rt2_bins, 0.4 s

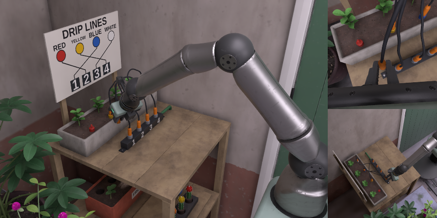R 712 15 146, 56 -21 -80, -36 -93 0, 15. Base. Camera 41 819 790, 44 -75 -50, -86 -51 1

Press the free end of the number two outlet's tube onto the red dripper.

0 193 160 121 116 97 99 255 128 128 128
